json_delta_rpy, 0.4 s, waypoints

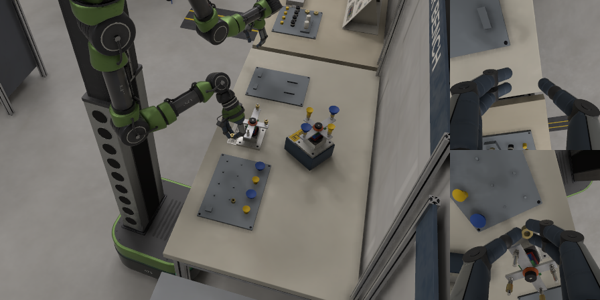R 349 42 143, 0 -1 -100, -96 28 0, 5, tips 0 -12 144, 12 9 146, -12 11 146. L 233 669 121, -1 0 -100, -98 22 1, 36, tips 0 27 145, 12 -26 147, -12 -26 146. Base. Camera 709 -1020 1374, -22 61 -76, 94 35 1

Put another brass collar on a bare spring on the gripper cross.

{"right": {"position": {"x": -10.6, "y": 103.4, "z": 14.9}, "rotation": {"roll": 0.3, "pitch": 0.3, "yaw": 0.1}, "grip": 0.00, "thumb": {"thumb_x": 0.0, "thumb_y": 5.6, "thumb_z": -2.0}, "index": {"index_x": 0.0, "index_y": -4.8, "index_z": -1.3}, "middle": {"middle_x": 0.0, "middle_y": -5.5, "middle_z": -1.9}}, "left": {"position": {"x": -0.1, "y": 0.0, "z": -0.1}, "grip": 0.28, "thumb": {"thumb_x": 0.0, "thumb_y": -0.1, "thumb_z": 0.0}, "index": {"index_x": 0.0, "index_y": -0.1, "index_z": -0.1}, "middle": {"middle_x": 0.0, "middle_y": -0.1, "middle_z": -0.1}}, "base": {"forward": 0.1, "left": -0.1, "turn_left": 0.0}}
